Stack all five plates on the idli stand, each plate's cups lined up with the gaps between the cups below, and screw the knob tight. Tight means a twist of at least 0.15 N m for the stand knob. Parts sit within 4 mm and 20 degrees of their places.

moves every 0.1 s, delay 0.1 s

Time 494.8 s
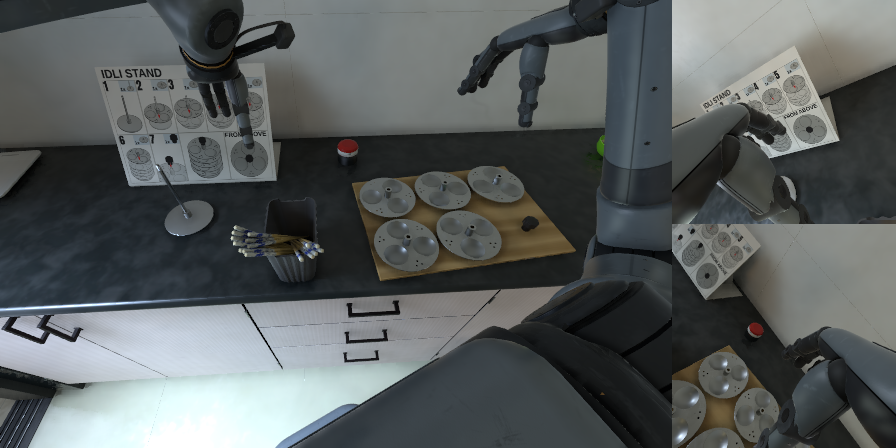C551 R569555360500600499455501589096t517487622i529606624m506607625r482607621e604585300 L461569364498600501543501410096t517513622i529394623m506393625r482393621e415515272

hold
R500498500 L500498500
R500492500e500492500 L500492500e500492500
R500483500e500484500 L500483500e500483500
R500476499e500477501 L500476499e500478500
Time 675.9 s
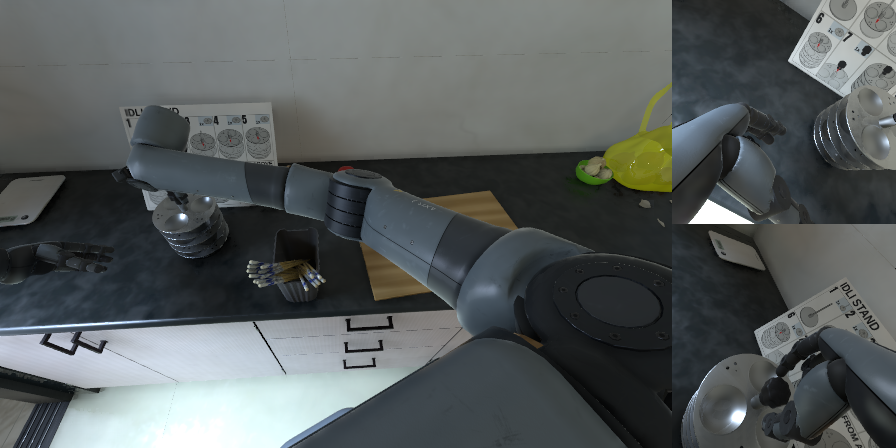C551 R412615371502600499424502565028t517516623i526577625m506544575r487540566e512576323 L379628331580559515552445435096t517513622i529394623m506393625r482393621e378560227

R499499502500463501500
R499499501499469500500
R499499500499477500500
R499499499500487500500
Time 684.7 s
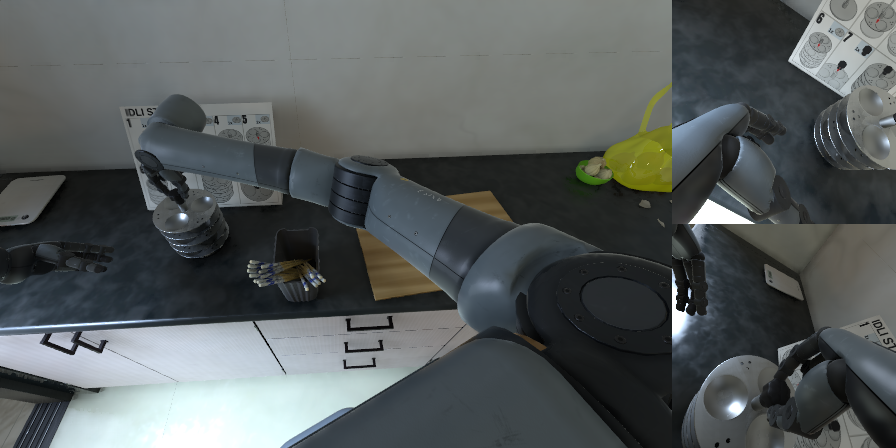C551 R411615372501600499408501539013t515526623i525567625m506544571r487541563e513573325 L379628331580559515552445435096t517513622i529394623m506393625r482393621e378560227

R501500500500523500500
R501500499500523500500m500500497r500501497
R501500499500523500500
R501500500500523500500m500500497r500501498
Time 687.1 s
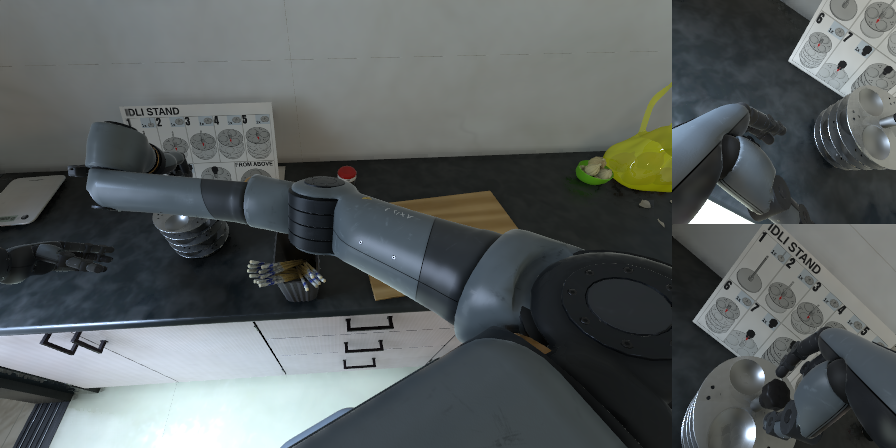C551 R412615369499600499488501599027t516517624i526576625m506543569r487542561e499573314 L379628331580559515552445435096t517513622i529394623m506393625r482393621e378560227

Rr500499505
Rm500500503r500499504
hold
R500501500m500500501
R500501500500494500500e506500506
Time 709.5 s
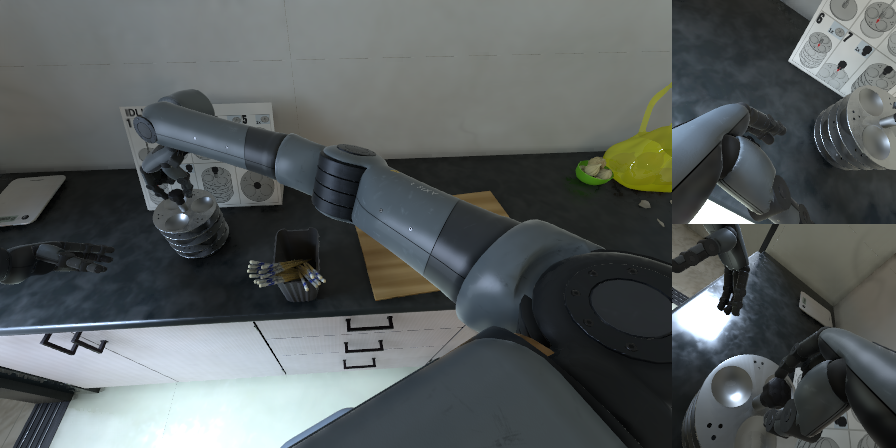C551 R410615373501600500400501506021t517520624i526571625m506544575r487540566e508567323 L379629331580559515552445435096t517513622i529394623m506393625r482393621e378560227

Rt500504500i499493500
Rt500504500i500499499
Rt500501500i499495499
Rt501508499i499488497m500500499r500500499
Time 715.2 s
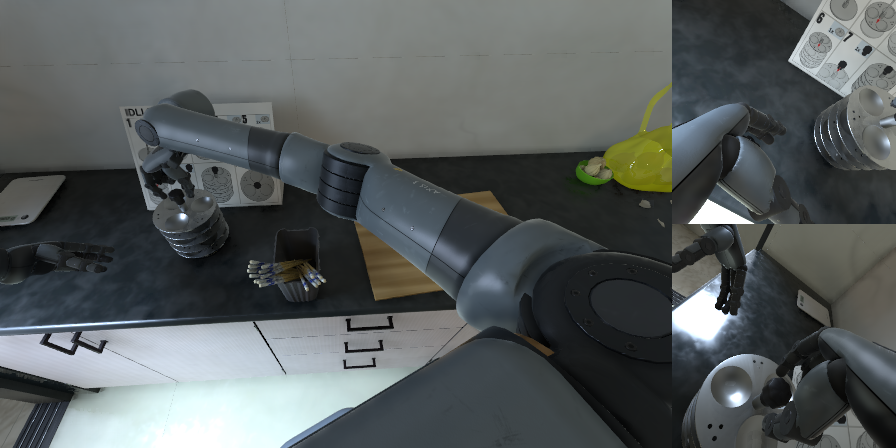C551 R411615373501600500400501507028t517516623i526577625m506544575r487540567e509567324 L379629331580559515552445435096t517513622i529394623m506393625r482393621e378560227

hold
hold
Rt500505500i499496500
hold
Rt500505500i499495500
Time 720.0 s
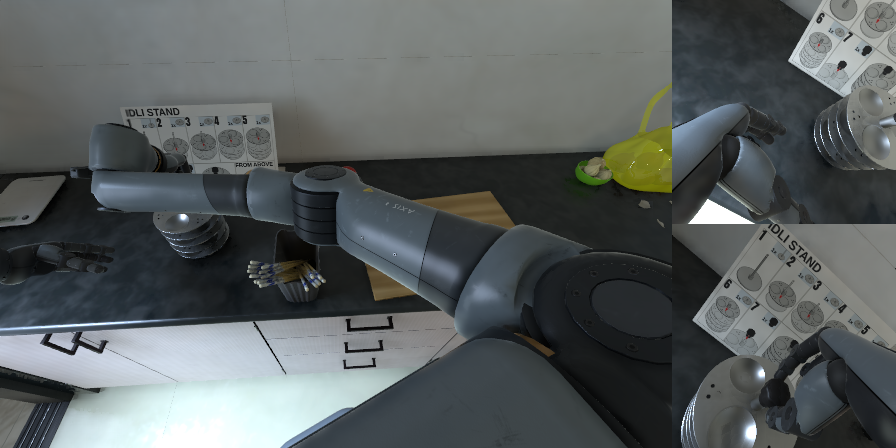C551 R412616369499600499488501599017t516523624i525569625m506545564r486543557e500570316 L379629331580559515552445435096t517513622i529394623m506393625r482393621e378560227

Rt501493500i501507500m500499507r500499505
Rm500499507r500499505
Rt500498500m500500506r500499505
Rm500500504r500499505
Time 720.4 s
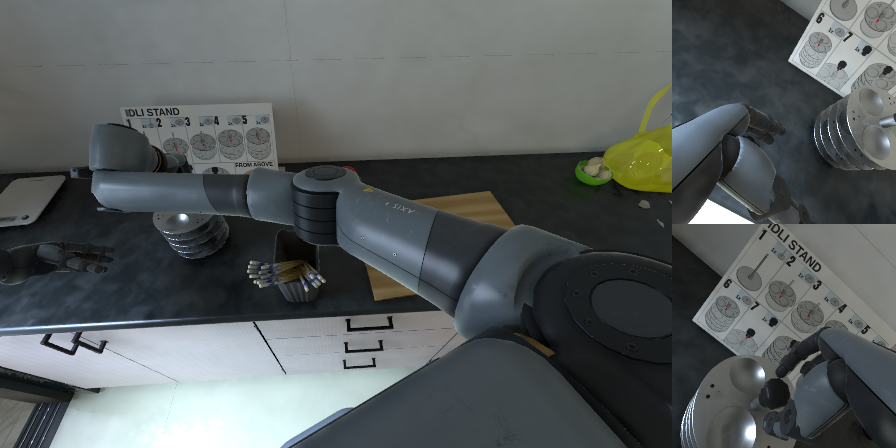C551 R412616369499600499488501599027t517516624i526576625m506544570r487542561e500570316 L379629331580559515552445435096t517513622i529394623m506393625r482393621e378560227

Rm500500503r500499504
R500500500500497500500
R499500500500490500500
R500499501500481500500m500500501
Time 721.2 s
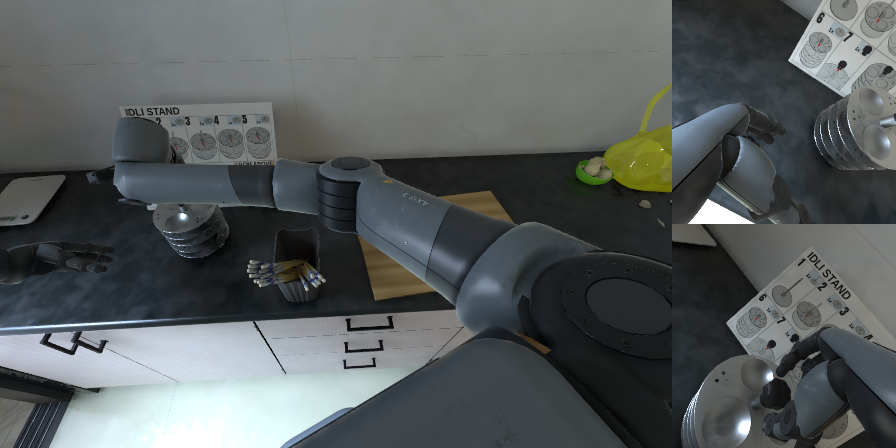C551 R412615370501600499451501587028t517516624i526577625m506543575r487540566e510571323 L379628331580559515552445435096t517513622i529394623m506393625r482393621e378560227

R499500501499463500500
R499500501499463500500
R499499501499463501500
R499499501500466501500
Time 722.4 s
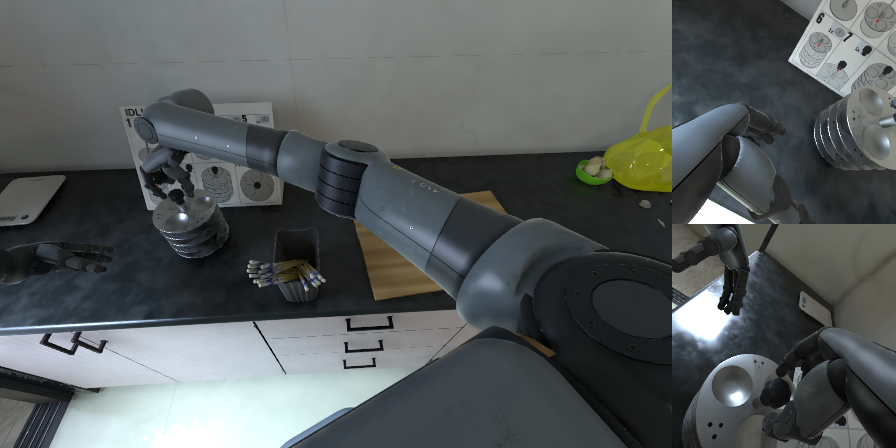C551 R410615372501600500400501506028t517516624i526577625m506543575r487540566e509566324 L379628331580559515552445435096t517513622i529394623m506393625r482393621e378560227

Ri499494500
Rt500505500i499494500
Rt500504500i499494500
Rt500504500i499494500
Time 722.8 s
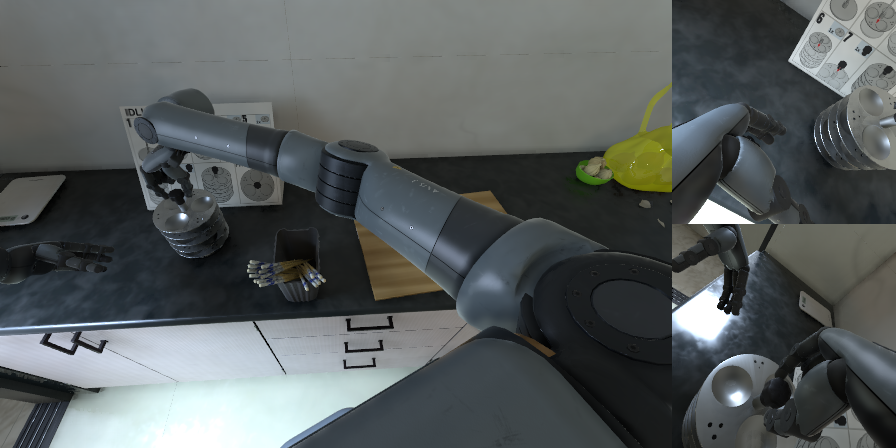C551 R411615373501600500400501506020t517521624i526570625m506543575r487540566e509566324 L379628331580559515552445435096t517513622i529394623m506393625r482393621e378560227

Rt500504500i500498500
Rt500504500
Rt500505500
R501500500500501500500t500504499i499492498m500500499
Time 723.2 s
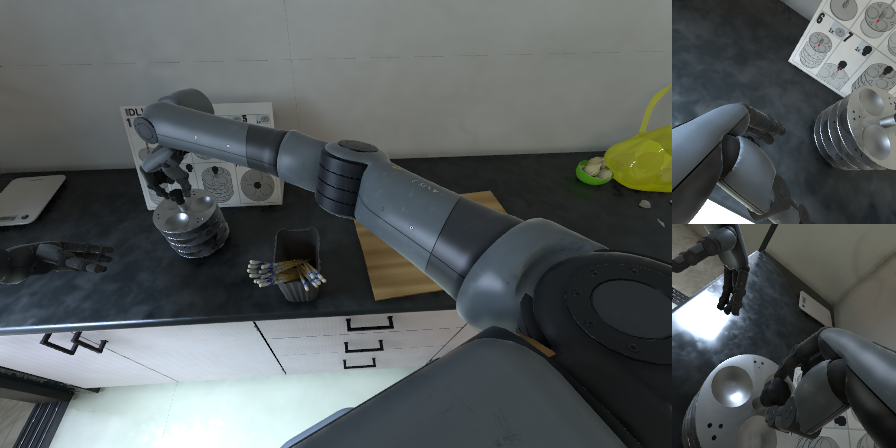C551 R411615373501600500400501506015t517524624i525569626m506543575r487540566e509566324 L379628331580559515552445435096t517513622i529394623m506393625r482393621e378560227

R500500500500504500500t501510497i499485496m500500497r500500498
R500500501500509500500t502515495i498479493r500500497
R501500501500514500500t502516496m500500497e512503507
R502500500500518500500t503517496m500500497r500500497
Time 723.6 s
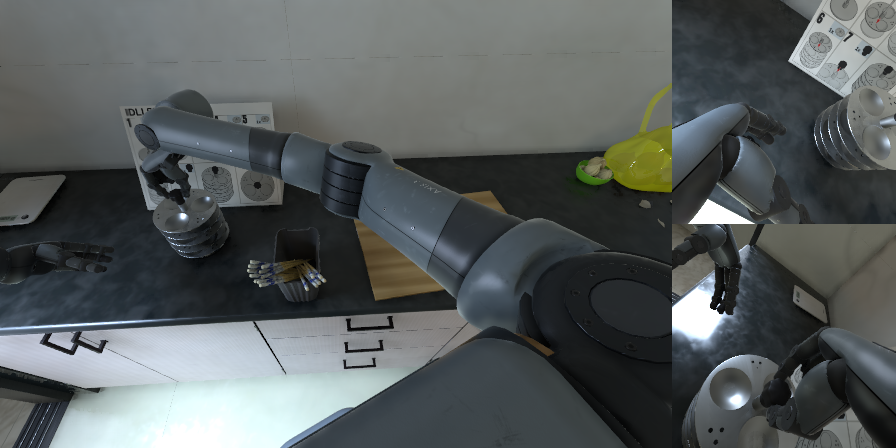C551 R411615372502600499401502516013t516525623i525566625m506543572r487541564e510567325 L379628331580558515552445435096t517513622i529394623m506393625r482393621e378560227

R502499500500519500500m500500497r500500497
R502499501500518501500i499482494m500500497
R502500500500518501500m500500497r500500497
R502500500500519500500
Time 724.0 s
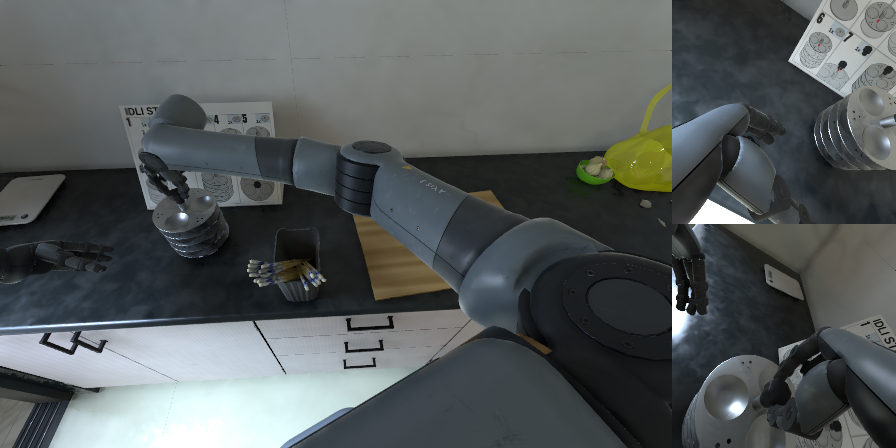C551 R411615372501600499409501542013t516525623i525566625m506544569r487541561e515568327 L379628331580559515552445435096t517513622i529394623m506393625r482393621e378559227

R501499500500519500500m500500497r500501497
R501499500500518500500
R501500500500518500500
R501500500500519500500m500501498r500501499
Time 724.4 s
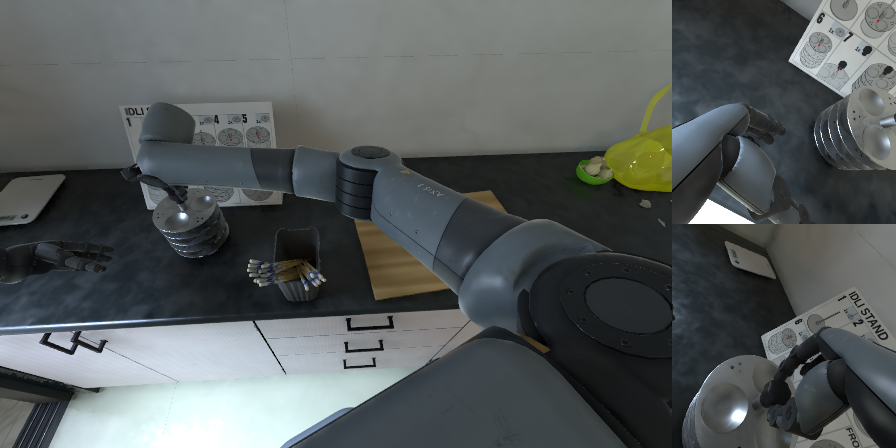C551 R412615371500600499424501565013t516525623i525566625m506544565r487541558e515570327 L379628331580559515552445435096t517513622i529394623m506393625r482393621e378559227

R501500500500519500500
R501499500500518500500
R501499500501518500500
R501499499501519499500e488496493
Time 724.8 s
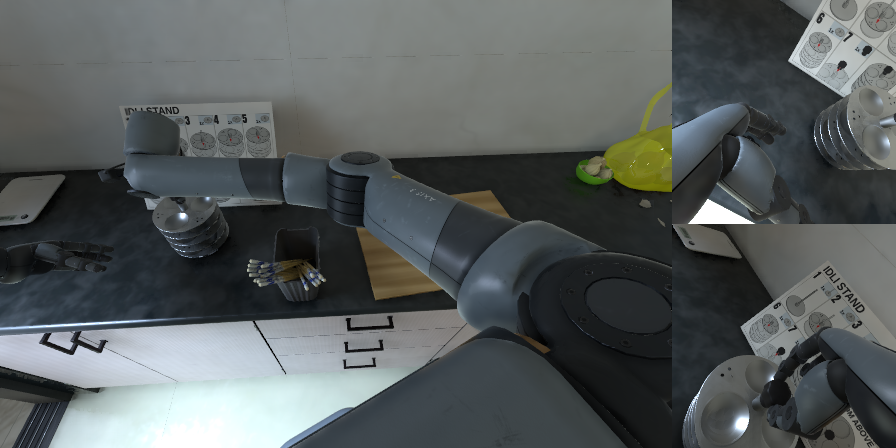C551 R412615371500600498445501584014t515525623i525566625m506545564r487542557e512571325 L379628331580559515552445435096t517513622i529394623m506393625r482393621e378559227

R501499499500519499500
R501500499500518500500
R501500499500518500500
R501500499500517500500
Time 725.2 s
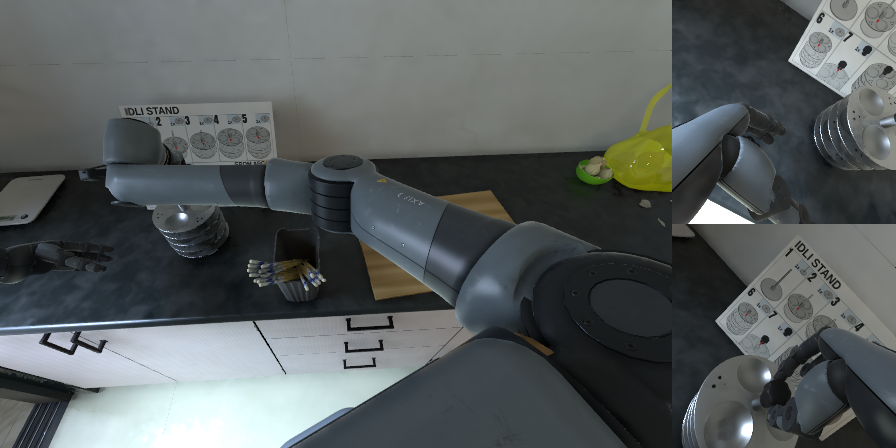C551 R412615370500600499471501596014t515525623i525566625m506545564r487542557e506570321 L379628331580559515552445435096t517513622i529394623m506393625r482393621e378559227

R501500499500513500500
R501500499500509500500t505517495r500501499
hold
hold
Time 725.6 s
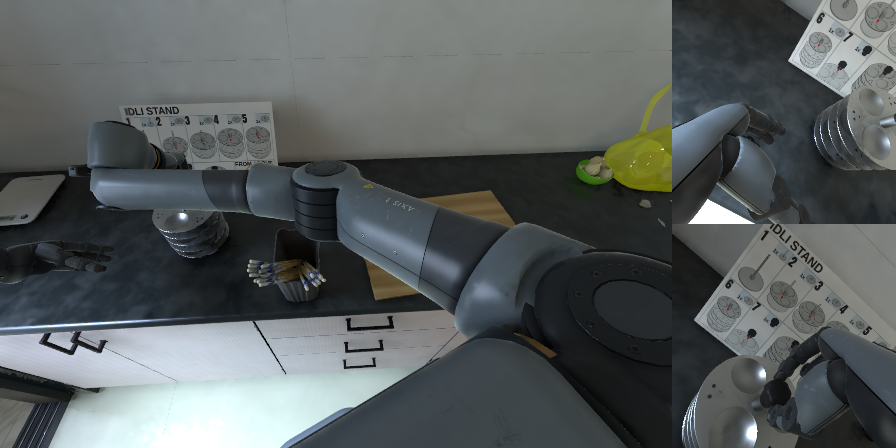C551 R412615369500600498488501599013t516525623i525566625m506545564r486543557e501569317 L379628331580559515552445435096t517513622i529394623m506393625r482393621e378559227

Rt504515497i499485496
Rt501506499i499494499
Rt499500500i500501500
Rt500499500
Rt500498500i500501500
Rt500498500i500501500
Rt500495500i500504500m500500501r500500501
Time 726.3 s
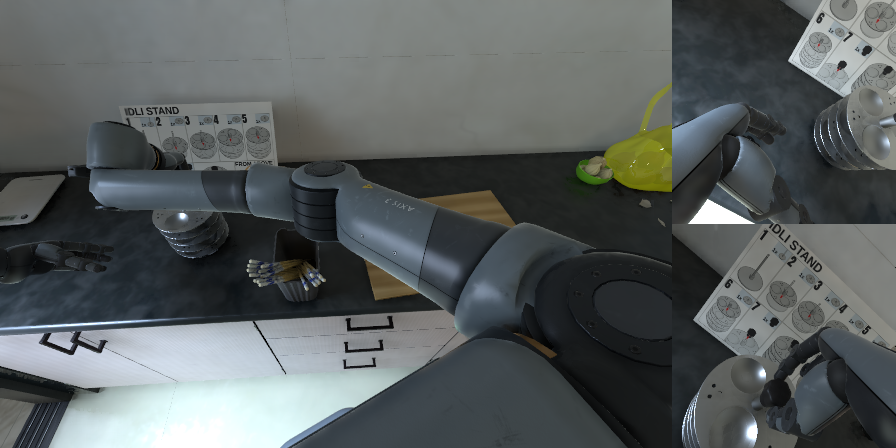C551 R412615369500600499488501599017t516523623i525569625m506545564r486543556e500569317 L379628331580559515552445435096t517513622i529394623m506393625r482393621e378559227

Rt501492500i501509499m500499505r500499505
Rt501494500m500500506r500497506
Ri501504500m500500506r500498507
Rm500500506r500499505
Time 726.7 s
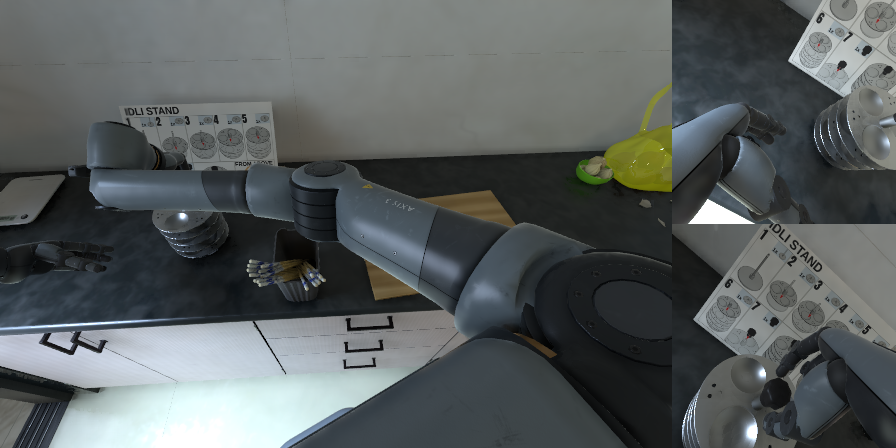C551 R412615369500600499488501599027t516517623i526577625m506544569r487541561e500569317 L379628331580559515552445435096t517513622i529394623m506393625r482393621e378559227

R500499500500494500500r500500504
R500499501500486500500m500500503
R500500501500476500500m500500502
R500500501500468500500e526502518
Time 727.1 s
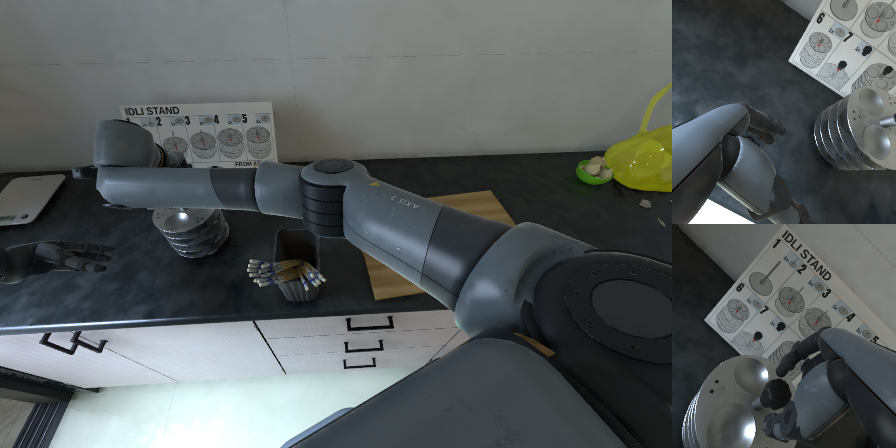C551 R412615370500600499474501597028t516516623i526577625m506544574r487541566e503569319 L379628331580558515552445435096t517513622i529394623m506393625r482393621e378559227

R500500501500464500500
R500500501500463500500
R499500501499462501500
R499498501499462501500
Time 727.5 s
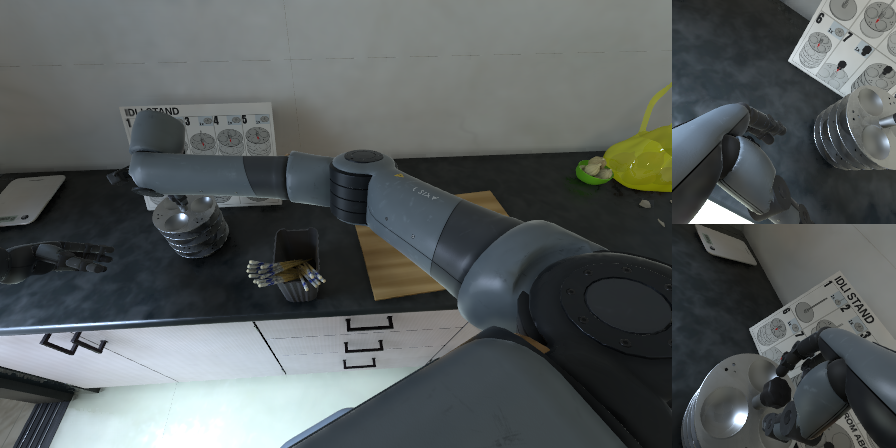C551 R412615371501600499428501570028t516516623i526577625m506544575r487541566e513570325 L379628331580559515552445435096t517513622i529394623m506393625r482393621e378560227

R499499500499463500500
R498499500500464500500
R498499500500469501500
R499499500500477500500
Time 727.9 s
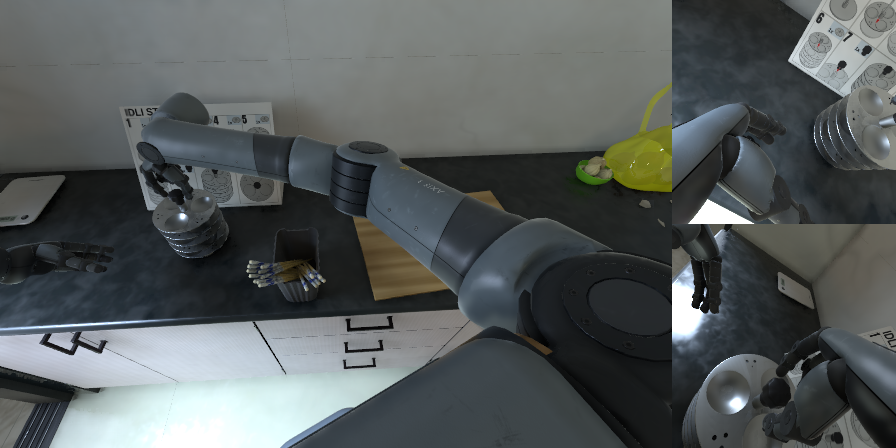C551 R411615372502600500403502523028t516516623i526577625m506544575r487541566e513568326 L379628330580559515552445435096t517513622i529394623m506393625r482393621e378560227

R499499499500486500500
hold
R501499501500499500500
hold
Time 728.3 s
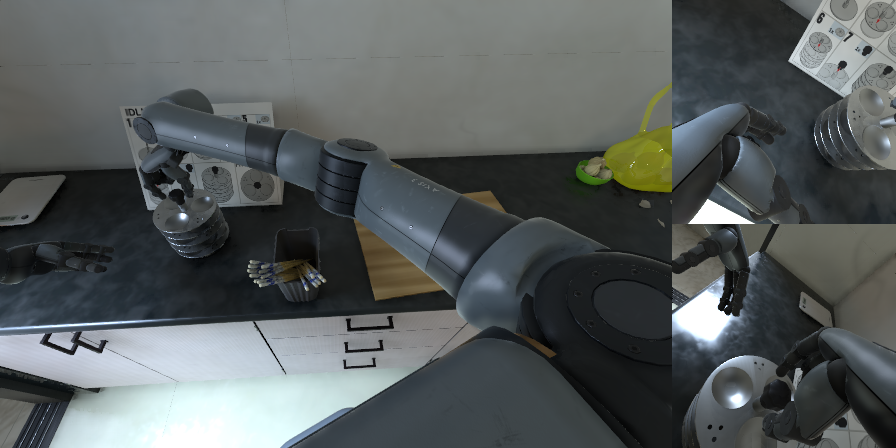C551 R410615372501600500400501506028t516516623i526577625m506544575r487541566e509565324 L379628331580559515552445435096t517513622i529394623m506393625r482393621e378560227

R501500500
hold
Rt501502500i500498500
Rt500505500i499495500
Rt500505500i499495500
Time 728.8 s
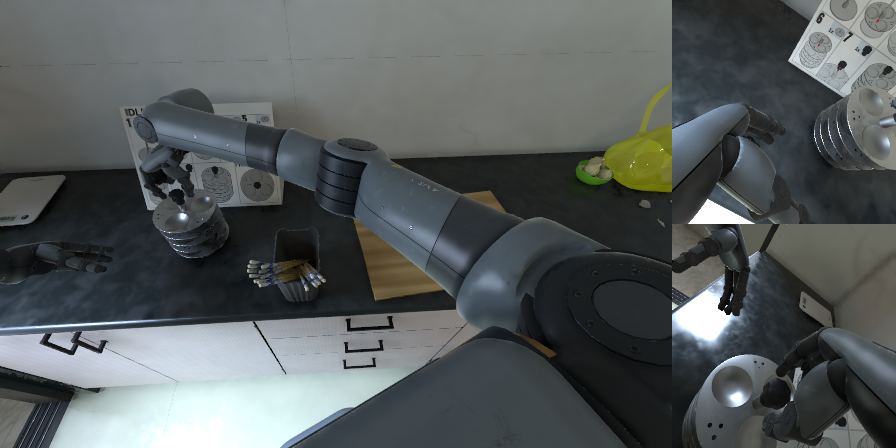C551 R410615372501600500400501506027t517516623i526576625m506544575r487541566e509565324 L379628331580559515552445435096t517513622i529394623m506393625r482393621e378560227

Rt500504500i500495500
Rt500504500i499494500
Ri499495500
Rt500504500i499494500
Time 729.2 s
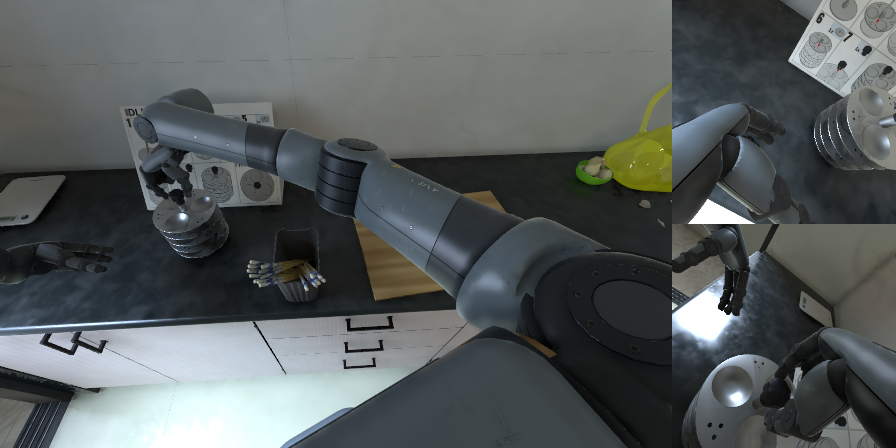C551 R410615372501600500400501506019t517521623i526570625m506544575r487541566e509565324 L379628331580559515552445435096t517513622i529394623m506393625r482393621e378560227

Rt500504500i500500499
Rt500504500
Rt501506499i499490498m500500499
Rt501515496i498480494m500500497r500500497
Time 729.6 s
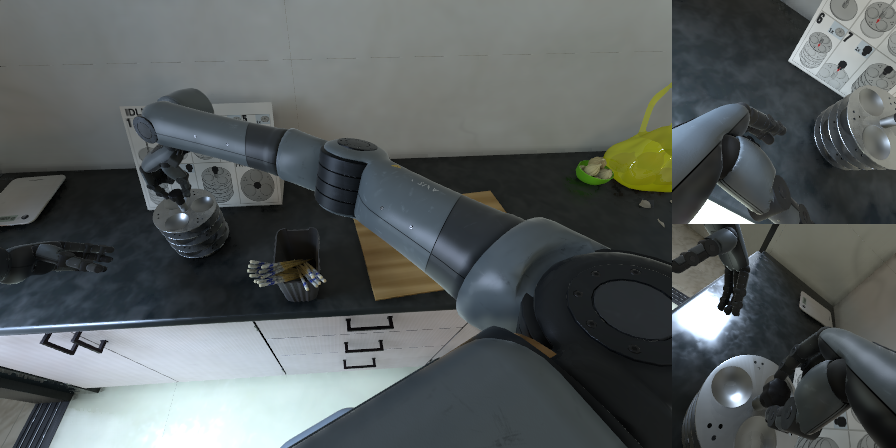C551 R410615372501600500400502506015t517524624i525569625m506544575r487541566e509565324 L379628331580559515552445435096t517513622i529394623m506393625r482393621e378560227

Rt501516495i498478493
R500500500t502519495i498477492m500500497r500500497
R501500500500502500500t503519495i498479493m500500497r500500497
R501500501500505500500m500500497
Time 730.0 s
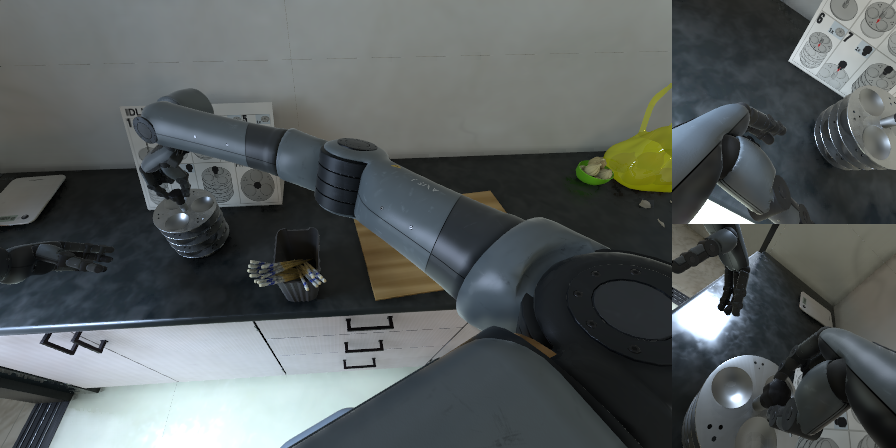C551 R410615372501600500400501506013t515525623i525565625m506544572r487541563e509565324 L379628331580559515552445435096t517513622i529394623m506393625r482393621e378560227

R502500501500509500500t504521494i498479492m500500497r500500497
R502500501500512500500t505523493i498476491m500500497r500500497e512502507
R502500501500513500500t505525492i498475490m500500497
R502500501500513500500t506524492m500500497r500501497
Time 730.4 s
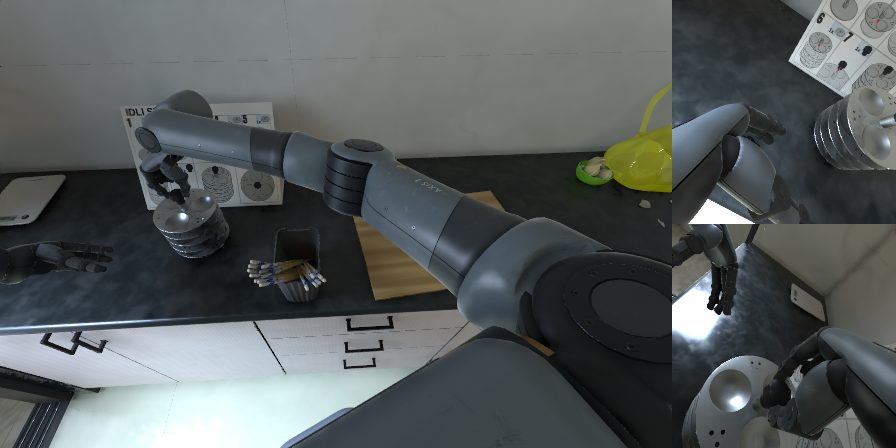C551 R411615372501600500402501518013t514525623i525565625m506544568r487541560e512566326 L379628331580558515552445435096t517513622i529394623m506393625r482393621e378560227

R502500501500513500500m500500497
R502500500500513500500
R502500500500514500500
R502500500500514500500m500501499r500501499
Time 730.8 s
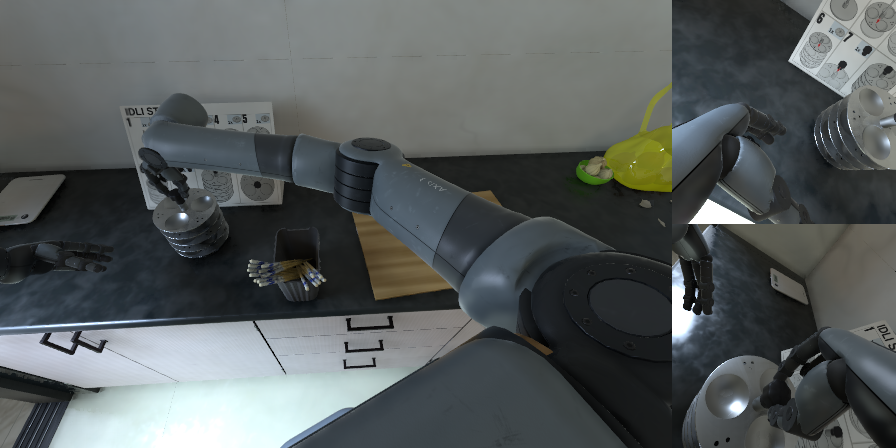C551 R411615372501600499407501537012t515526623i525565625m506544564r487542557e515567327 L379628331580558515552445435096t517513622i529394623m506393625r482393621e378559227

R502500500500513500500
R501500501500513500500
R501500500500513499500
R501500500500513499500
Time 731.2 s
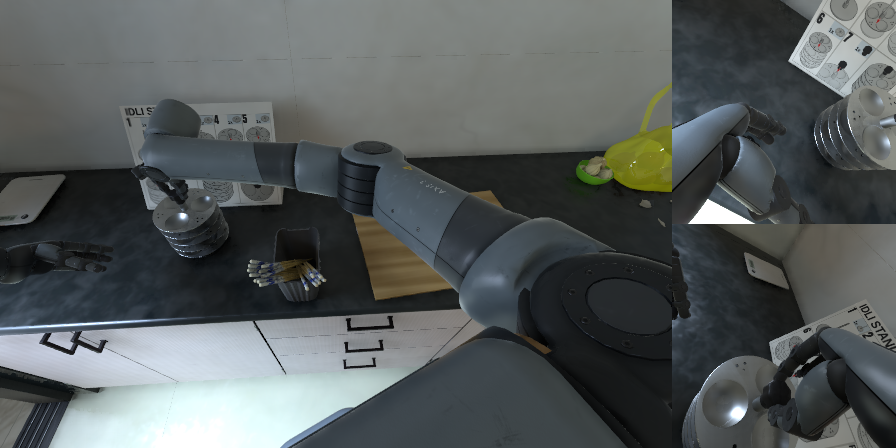C551 R411615372500600499415501552013t515526623i525565625m506545564r486543556e516569327 L379628331580559515552445435096t517513622i529394623m506393625r482393621e378559227

R501500500500513500500
R502500500500513500500
R502500500500513500500
R502500500500514500500
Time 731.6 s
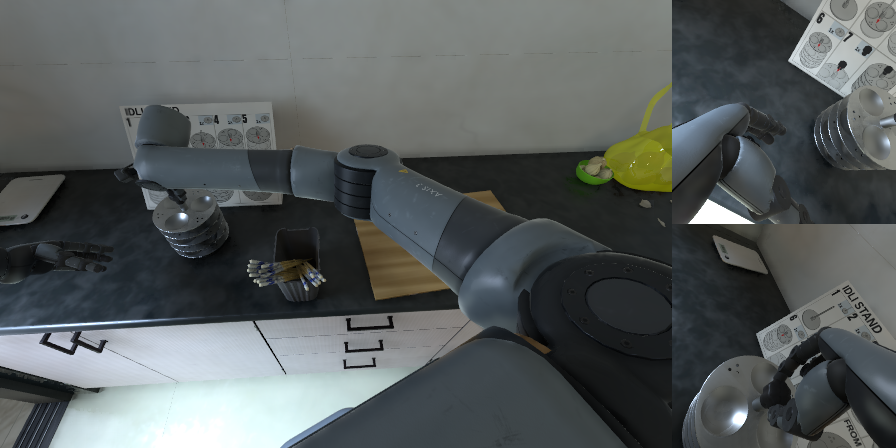C551 R412615371500600499428501570013t515526623i525565625m506545563r486543556e514569326 L379628331580559515552445435096t517513622i529394623m506393625r482393621e378559227

R502500500500514500500
R502500500500513499500e493497496
R502500500500513499500t507524492
R502500500500513500500
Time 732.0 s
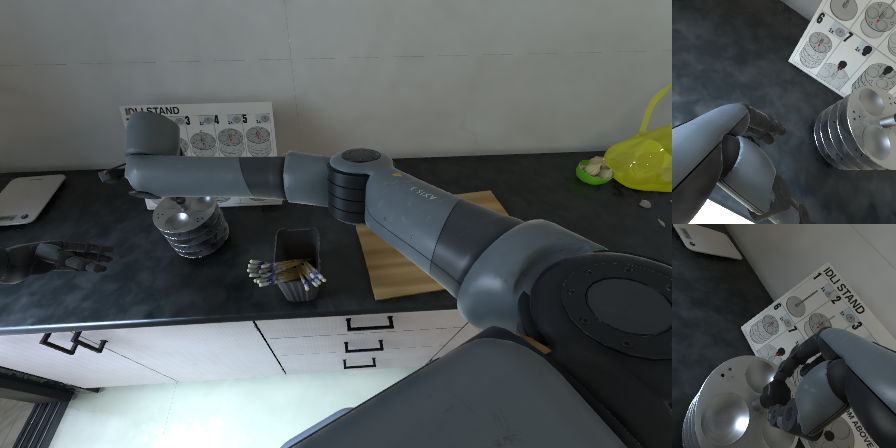C551 R412615371500600499444501583013t515526623i525565625m506545563r486543556e512570325 L379628331580559515552445435096t517513622i529394623m506393625r482393621e378560227

R501500500500513500500
R501500499500513500500
R501500499500513500500
R501500499500513499500
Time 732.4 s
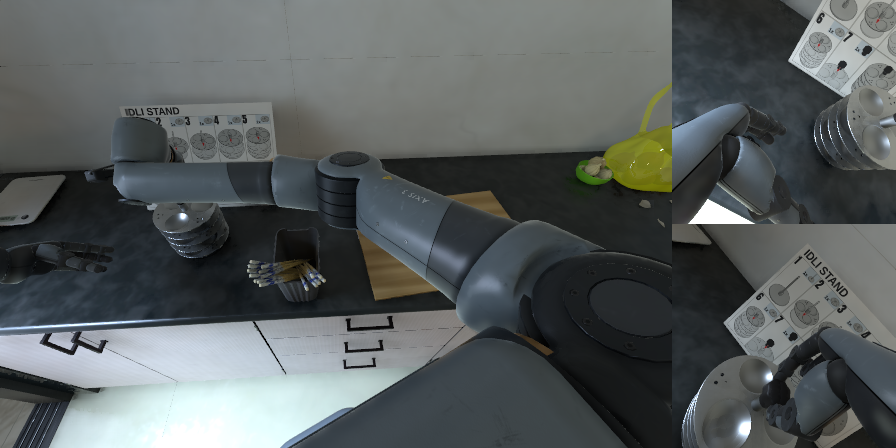C551 R412615370500600499462501592013t517525623i525565625m506545563r486543556e508569322 L379628331580559515552445435096t517513622i529394623m506393625r482393621e378560227

R501500499500513499500
R501500499500513500500
R501500499500511500500
R501500499500508500500
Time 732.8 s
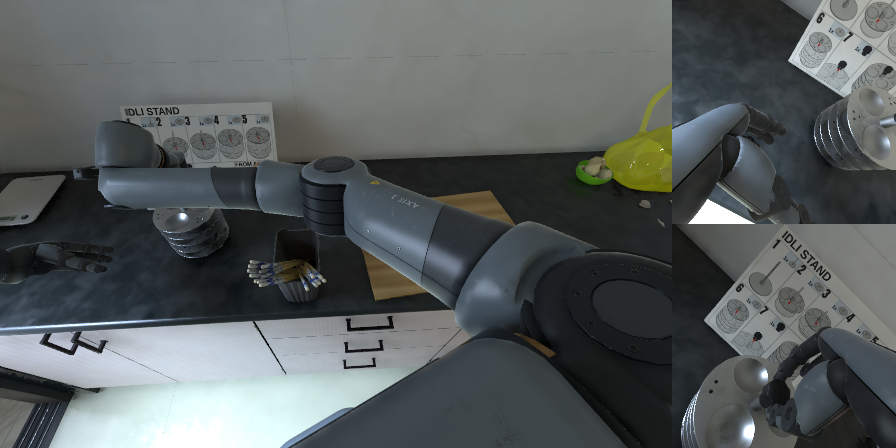C551 R412615369500600499481501598013t517525623i525565625m506545563r486543556e503569319 L379628331580559515552445435096t517513622i529394623m506393625r482393621e378560227

R501500500500505500500
hold
hold
Rt504521494i498478492
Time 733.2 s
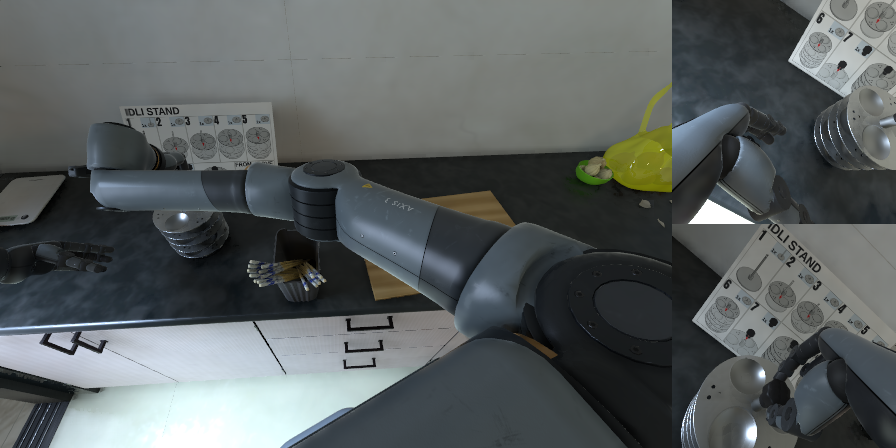C551 R412615369500600499489501599013t517525623i525565625m506545563r486543556e500568317 L379628331580559515552445435096t517513622i529394623m506393625r482393621e378560227

Rt502509498i499491497
Rt500499500i500501500
Rt500499500i500501500
Rt500498500i500501500
Rt500498500i500502500
Rt500496500i500504500m500500501r500500501
Rt501492500i501510500m500499505r500499505
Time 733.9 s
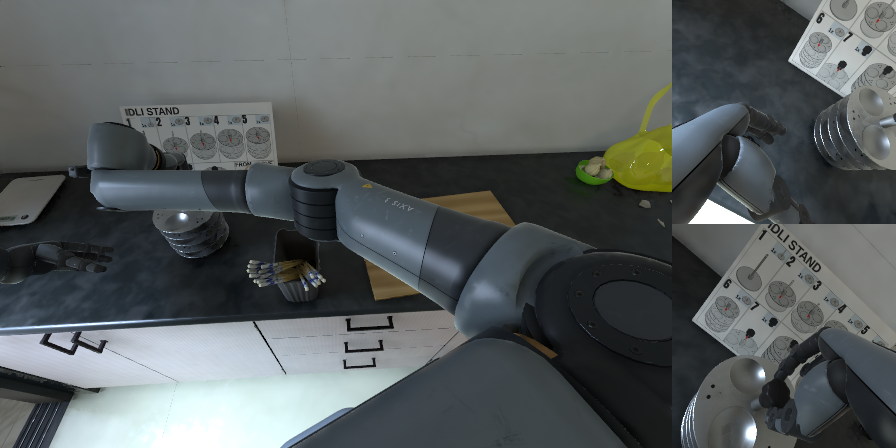C551 R412615369500600499489501599018t516522623i525569625m506545563r486543556e500568317 L379628331580559515552445435096t517513622i529394623m506393625r482393621e378560227

R500499499t501494500i501508500m500498507r500497506
Rm500499507r500498507
Ri500501500m500500506r500499505
R500500500r500500504
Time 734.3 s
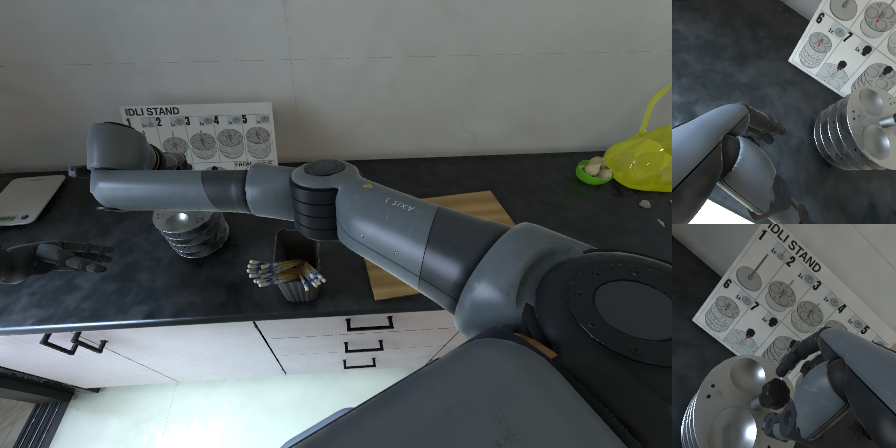C551 R412615369500600499489501599028t517516623i526577625m506543571r487540563e500568317 L379628331580559515552445435096t517513622i529394623m506393625r482393621e378560227

R500500500500499500500m500500503
R500500500500493500500
R500500501500486500500m500500501r500500501
R500500501500476500500e522501517
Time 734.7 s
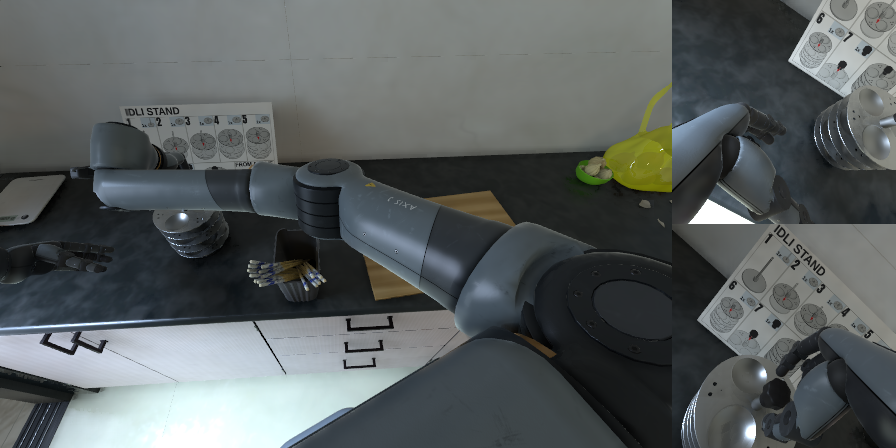C551 R412615369500600499482501598028t517516623i526577625m506543575r487540566e502569318 L379628331580559515552445435096t517513622i529394623m506393625r482393621e378560227

R501500501500468500500
R501500501499464500500
R499500501499463500500
R498499501500462501500
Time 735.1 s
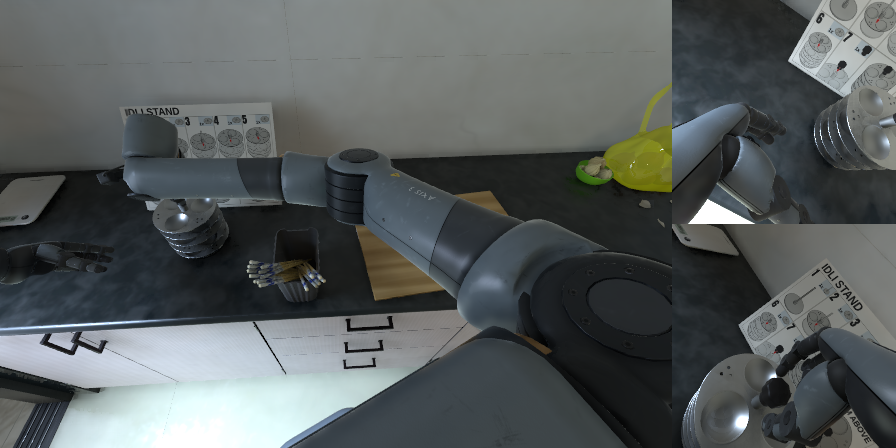C551 R412615371501600499439502579028t517516623i526577625m506543575r487540567e511570325 L379628330580559515552445435096t517513622i529394623m506393625r482393621e378560227

R498499501500462501500
R499499501499463500500
R499499500499464500500
R499499500500469501500
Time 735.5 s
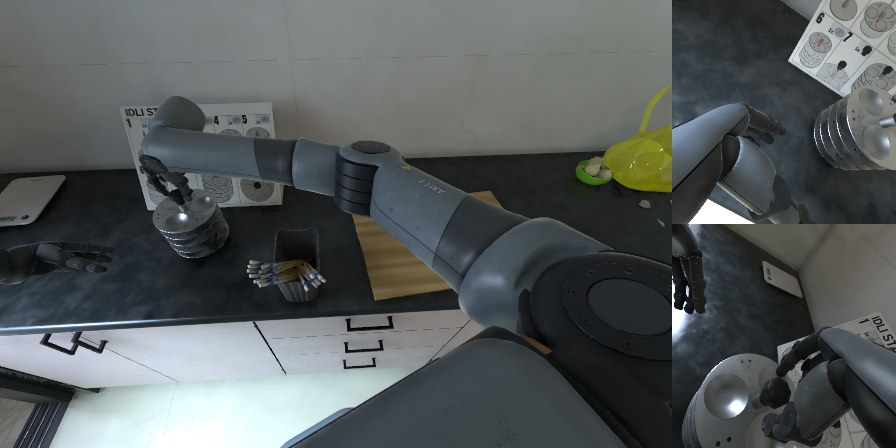C551 R411615372502600499406502534028t517516623i526577625m506543575r487540567e514568327 L379628331580559515552445435096t517513622i529394623m506393625r482393621e378560227

R499499500500477501500
R499500500500486500500
hold
hold
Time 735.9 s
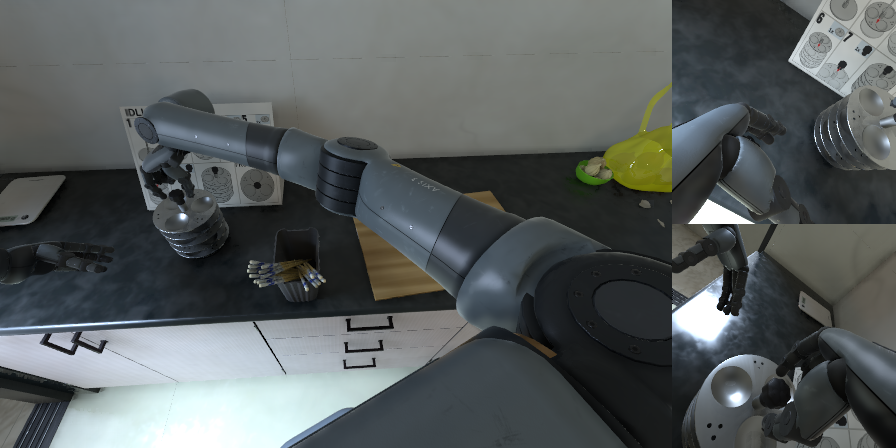C551 R410615372501600499400501506028t517516623i526577625m506543575r487540567e509565324 L379629331580559515552445435096t517513622i529394623m506393625r482393621e378560227

hold
hold
Rt500501501i500498500
Rt500505501i500494500
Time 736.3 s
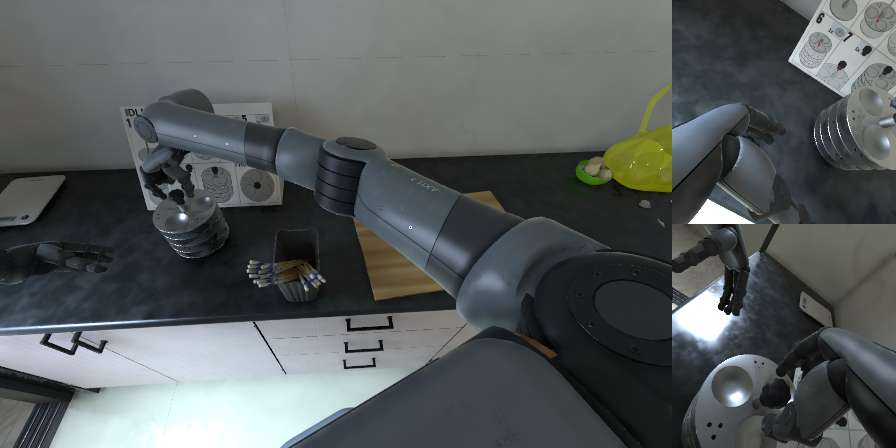C551 R410615373501600499400501506028t517516623i526577625m506543575r487540567e508565324 L379628331580559515552445435096t517513622i529394623m506393625r482393621e378560227

hold
Rt500505500i500494500
Rt500505500i500494500
Rt500505500i500494500
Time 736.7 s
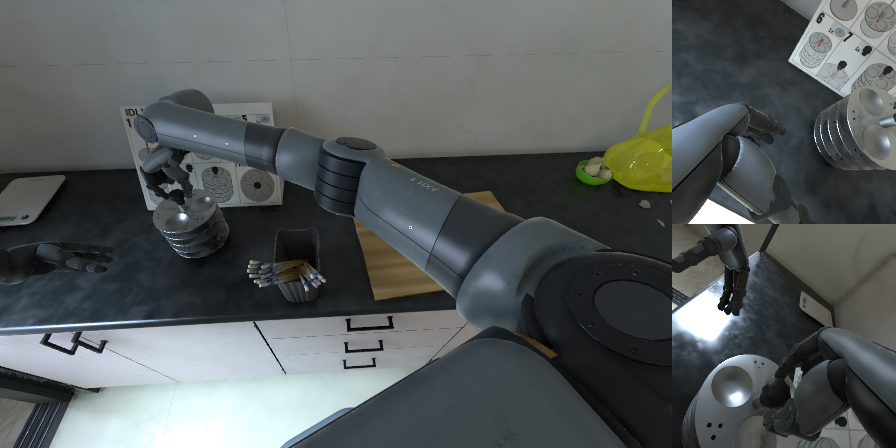C551 R410615373501600500400501506020t517521624i526570625m506543575r487540567e508565324 L379629331580559515552445435096t517513622i529394623m506393625r482393621e378560227

Rt500505500i500494500
Rt500505500i500499500
Rt500508498i499491497m500500499r500500499
Rt501517495i498481493m500500497r500500497
Rt503526491i498473489
